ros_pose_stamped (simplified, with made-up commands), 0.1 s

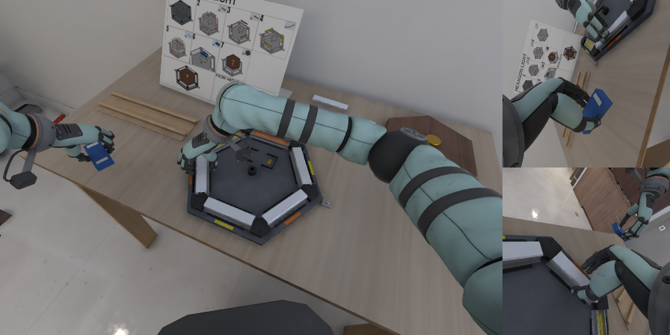R 482 54 39, 3 -1 -100, 1 100 -1, 36, tips 13 15 104, 17 64 105, 3 64 105. L 518 274 89, 25 16 -96, -54 84 0, 31, tips 12 -18 104, 18 -61 105, 3 -62 105. Base. Head -8 46. Camera 144 -10 496, 58 -10 -81, -14 -99 2
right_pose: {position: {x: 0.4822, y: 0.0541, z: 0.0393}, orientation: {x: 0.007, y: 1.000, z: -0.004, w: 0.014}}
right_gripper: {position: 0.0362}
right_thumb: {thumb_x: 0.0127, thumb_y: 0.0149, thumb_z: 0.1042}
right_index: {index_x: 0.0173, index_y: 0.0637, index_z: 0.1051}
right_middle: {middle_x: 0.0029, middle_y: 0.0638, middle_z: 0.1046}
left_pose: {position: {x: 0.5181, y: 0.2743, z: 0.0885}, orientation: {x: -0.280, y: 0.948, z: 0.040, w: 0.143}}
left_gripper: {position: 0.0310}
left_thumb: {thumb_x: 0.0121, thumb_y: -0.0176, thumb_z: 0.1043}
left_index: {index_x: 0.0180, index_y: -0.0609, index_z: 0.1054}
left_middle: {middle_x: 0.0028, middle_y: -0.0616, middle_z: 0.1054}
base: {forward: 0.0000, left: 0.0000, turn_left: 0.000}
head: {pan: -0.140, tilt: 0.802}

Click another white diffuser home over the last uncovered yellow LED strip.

right_pose: {position: {x: 0.4853, y: 0.0407, z: 0.0568}, orientation: {x: 0.016, y: 1.000, z: -0.004, w: 0.013}}
right_gripper: {position: 0.0365}
right_thumb: {thumb_x: 0.0128, thumb_y: 0.0147, thumb_z: 0.1042}
right_index: {index_x: 0.0173, index_y: 0.0638, index_z: 0.1051}
right_middle: {middle_x: 0.0030, middle_y: 0.0639, middle_z: 0.1045}
left_pose: {position: {x: 0.5180, y: 0.2741, z: 0.0887}, orientation: {x: -0.280, y: 0.948, z: 0.040, w: 0.143}}
left_gripper: {position: 0.0163}
left_thumb: {thumb_x: 0.0128, thumb_y: -0.0316, thumb_z: 0.1013}
left_index: {index_x: 0.0177, index_y: -0.0510, index_z: 0.1035}
left_middle: {middle_x: 0.0032, middle_y: -0.0568, middle_z: 0.1041}
